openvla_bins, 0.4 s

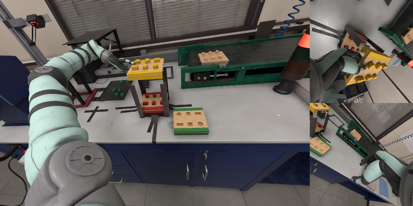R 323 -75 125, 16 74 65, 25 -67 70, 26, tips 13 13 104, 13 66 105, 5 36 62. L -102 -187 576, 92 1 -40, -26 -74 -62, 6, tips 14 -41 102, 19 -60 105, 6 -60 104. Base. Head 46 33. Camera 498, -15 -74 -66

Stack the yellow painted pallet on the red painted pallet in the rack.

128 128 128 128 128 128 84 128 128 128 128 128 128 128 128 128 136 161 157 131 129 126 0 128 128 128 128 128 128 128 128 128 128 128 128 128 128
